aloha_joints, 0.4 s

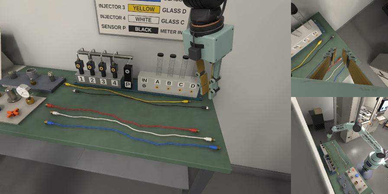R joints 51 49 68 -8 45 1, 675 -852 174, 13 -30 -94, -75 -65 11, 26. Torso joints 129. Base. Camera 160 -681 508, 78 11 -61, 16 -99 3
[0.893, 0.860, 1.182, -0.132, 0.781, 0.026, 0.15, 0.129, 0.000, 0.000, 0.000]

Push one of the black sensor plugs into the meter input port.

[0.899, 0.905, 1.132, -0.142, 0.771, 0.327, 0.15, 0.129, 0.000, 0.000, 0.000]
